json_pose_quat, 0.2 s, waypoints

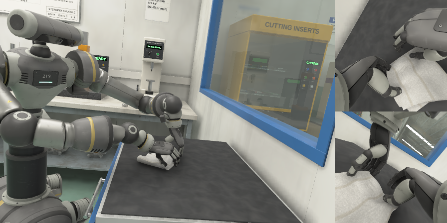R 634 276 27, 13 45 -89, 66 63 41, 23, tips 12 22 104, 18 57 105, 3 57 105, -11 57 102, -23 59 92. L 576 328 28, -41 -20 -89, -80 -39 46, 44, tips 13 -11 104, 18 -68 106, 4 -68 105, -10 -68 102, -23 -69 92. Camera 1139 -380 383, -63 75 -20, 75 65 12
{"right": {"position": [0.634, 0.276, 0.027], "rotation": [0.021, -0.360, -0.902, -0.238], "gripper": 0.023, "thumb": [0.012, 0.022, 0.104], "index": [0.018, 0.057, 0.105], "middle": [0.003, 0.057, 0.105], "ring": [-0.011, 0.057, 0.102], "little": [-0.023, 0.059, 0.092]}, "left": {"position": [0.576, 0.328, 0.028], "rotation": [0.201, 0.823, -0.516, -0.124], "gripper": 0.044, "thumb": [0.013, -0.011, 0.104], "index": [0.018, -0.068, 0.106], "middle": [0.004, -0.068, 0.105], "ring": [-0.010, -0.068, 0.102], "little": [-0.023, -0.069, 0.092]}}

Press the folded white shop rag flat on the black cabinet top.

{"right": {"position": [0.634, 0.277, 0.028], "gripper": 0.022, "thumb": [0.013, 0.022, 0.105], "index": [0.018, 0.056, 0.105], "middle": [0.002, 0.057, 0.105]}, "left": {"position": [0.574, 0.329, 0.024], "rotation": [0.204, 0.823, -0.515, -0.129], "gripper": 0.048, "thumb": [0.012, -0.010, 0.104], "index": [0.018, -0.075, 0.106], "ring": [-0.011, -0.069, 0.102]}}
